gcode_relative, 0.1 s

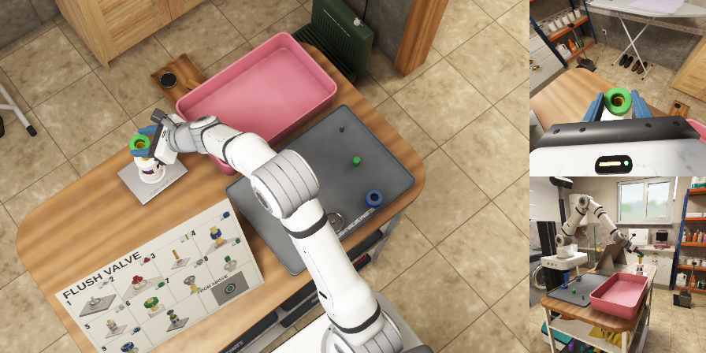R 745 135 199, 61 54 -58, 65 -76 -1, 48. Base. Camera 3 266 1654, 32 -21 -93, -58 -81 -2

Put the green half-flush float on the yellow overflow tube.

G91 G1 X-0.4 Y0.0 Z-8.5 A0.0 B0.0 C0.0 S37.9
